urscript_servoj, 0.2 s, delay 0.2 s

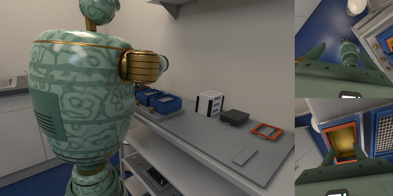R joints 92 -12 -79 53 117 -118 125, 526 95 113, 0 0 -100, -36 -93 0, 55. L joints 134 75 -109 123 147 -121 106, 380 345 219, 0 0 -100, 29 -96 0, 110. Torso joints 305. Base. Camera -368 -533 400, 80 50 -33, 53 -85 1
servoj([1.6127, -0.2081, -1.3790, 0.9235, 2.0506, -2.0648, 2.1759]) # right
rq_move(127) # right
servoj([2.3415, 1.3056, -1.9060, 2.1452, 2.5687, -2.1149, 1.8486]) # left
rq_move(0) # left
set_torso([0.305])
set_base([0.000, 0.000, 0.0000])

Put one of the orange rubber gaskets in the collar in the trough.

servoj([1.5957, -0.2070, -1.3841, 0.9244, 2.0291, -2.0484, 2.1653]) # right
rq_move(116) # right
